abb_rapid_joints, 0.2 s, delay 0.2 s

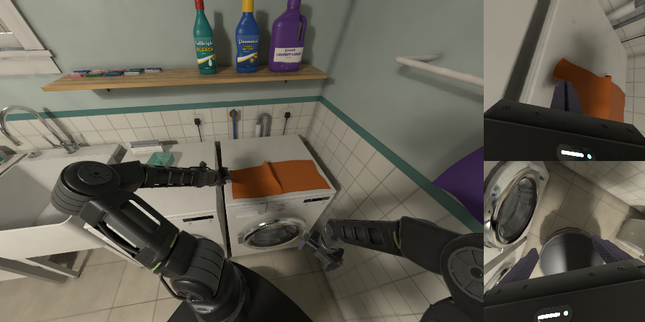R joints -34 36 -17 126 -19 27 43, 391 -64 805, 0 0 -100, -9 -100 0, 110. L joints 120 32 81 134 -141 8 133, 463 447 895, 73 3 -68, 58 -56 59, 3. Torso joints 549. Camera 37 51 1563, 58 43 -69, 60 -80 0
T_ROB_R: MoveAbsJ [-34.4,36.4,-16.5,125.9,-19.2,27.3,43.4], vmax, fine, tool0;
T_ROB_R: g_MoveTo 110.0;
T_ROB_L: MoveAbsJ [119.9,31.5,80.6,133.7,-141.3,7.7,132.8], vmax, fine, tool0;
T_ROB_L: g_MoveTo 3.2;
Set_torso [549.4];

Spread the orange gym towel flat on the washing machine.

T_ROB_R: MoveAbsJ [-34.5,36.4,-16.6,125.9,-19.3,27.3,43.5], vmax, fine, tool0;
T_ROB_L: MoveAbsJ [126.8,25.7,81.1,132.8,-140.4,1.4,130.2], vmax, fine, tool0;
T_ROB_L: g_MoveTo 0.0;
